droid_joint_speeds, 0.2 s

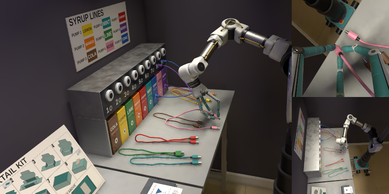R joints 112 30 -118 111 128 -79 65, 400 -92 933, -47 -2 -88, 88 3 -47, 12, tips 0 -20 198, 8 4 198, -9 4 198. Torso joints 354. Base. Camera 143 1255 1681, 40 -82 -41, -91 -39 -10

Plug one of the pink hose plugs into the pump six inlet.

[0.00, 0.00, 0.00, 0.00, 0.00, 0.00, 0.00, 1.00, 0.000, 0.000, 0.000, 0.000, 0.000, 0.000, 0.000, 0.000, 0.000, 0.000, 0.000, 0.000, 0.00]
